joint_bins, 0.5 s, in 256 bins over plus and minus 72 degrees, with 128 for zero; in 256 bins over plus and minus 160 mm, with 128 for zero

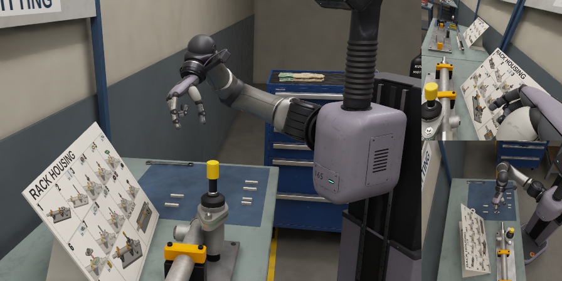R joints 106 79 113 121 109 77 -132, 402 -154 290, -8 45 -89, 99 17 0, 35, tips 12 6 105, 12 72 106, 5 36 62, -8 34 55. Torso joints 734. Base. Camera 782 759 572, -41 -86 -31, -90 43 -1

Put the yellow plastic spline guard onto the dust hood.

133 147 129 131 125 136 129 150 128 126 128 128 130 128 128 128 128 128 128 128 128 128 128 128
